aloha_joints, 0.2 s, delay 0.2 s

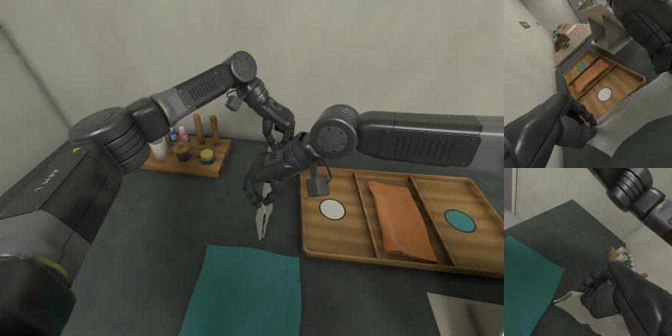R joints 103 21 -103 102 109 -42 -17, 390 75 189, 0 2 -100, -1 100 2, 0, tips 17 41 122, 25 55 125, 6 55 124, -10 43 56, -22 42 51. L joints 85 23 -75 57 110 -76 -59, 581 76 188, 0 -2 -100, -1 100 -2, 0, tips 17 -40 124, 24 -54 126, 2 -50 124, -10 -43 56, -22 -42 51. Torso joints 302. Base. Head 14 43. Camera 91 19 595, 68 18 -71, 25 -97 -1
[1.490, 0.395, -1.313, 0.991, 1.924, -1.326, -1.025, 0.00, 0.017, -0.040, 0.124, 0.024, -0.054, 0.126, 0.002, -0.050, 0.124, -0.010, -0.043, 0.056, -0.022, -0.042, 0.051, 1.795, 0.364, -1.794, 1.777, 1.904, -0.737, -0.300, 0.00, 0.017, 0.041, 0.122, 0.025, 0.055, 0.125, 0.006, 0.055, 0.124, -0.010, 0.043, 0.056, -0.022, 0.042, 0.051, 0.302, 0.000, 0.000, 0.000, 0.250, 0.752]

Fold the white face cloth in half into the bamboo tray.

[1.490, 0.397, -1.312, 0.994, 1.924, -1.325, -1.025, 0.00, 0.019, -0.066, 0.112, 0.020, -0.038, 0.119, 0.005, -0.039, 0.118, -0.011, -0.042, 0.056, -0.021, -0.041, 0.052, 1.797, 0.362, -1.795, 1.779, 1.902, -0.736, -0.295, 0.00, 0.018, 0.063, 0.113, 0.021, 0.043, 0.120, 0.005, 0.043, 0.118, -0.011, 0.043, 0.056, -0.021, 0.042, 0.051, 0.302, 0.036, -0.077, -0.011, 0.247, 0.753]
